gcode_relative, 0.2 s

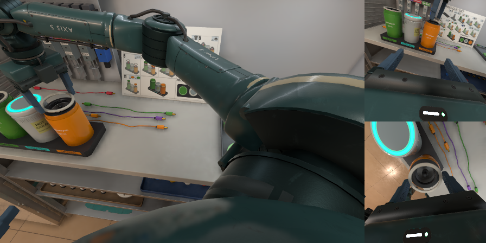R 595 -96 188, 10 3 -99, 25 -97 0, 83. L 433 129 128, 66 -73 -18, -74 -67 0, 105. Base. Head -48 46. Camera 84 -60 479, 47 -52 -72, -74 -67 0

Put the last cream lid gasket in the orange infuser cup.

T1 G91 G1 X0.6 Y1.1 Z0.6 A0.0 B0.0 C0.0 S72.7
